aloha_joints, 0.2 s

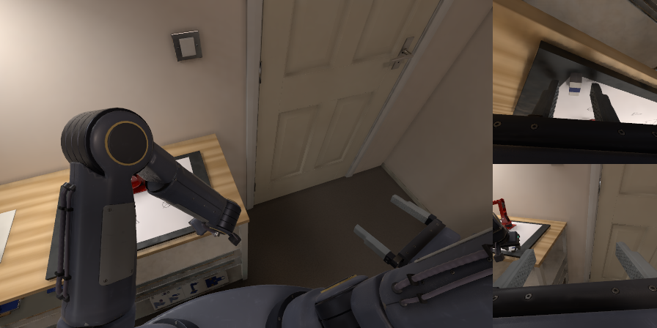R joints 77 -3 -22 140 57 93 14, 231 -337 273, 90 39 -19, 41 -91 8, 110. L joints -28 58 7 118 87 -55 -28, 421 66 35, 47 33 -82, -57 82 0, 42. Torso joints 530. Base. Camera 47 -15 738, 62 -11 -77, -17 -98 0
[-0.487, 1.009, 0.125, 2.062, 1.510, -0.952, -0.492, 0.39, 1.346, -0.048, -0.377, 2.436, 1.002, 1.626, 0.236, 1.00, 0.530, 0.000, 0.000, 0.000]

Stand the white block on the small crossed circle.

[-0.485, 1.014, 0.121, 2.062, 1.501, -0.949, -0.485, 0.39, 1.346, -0.047, -0.377, 2.436, 1.002, 1.626, 0.236, 1.00, 0.530, 0.000, 0.000, 0.000]
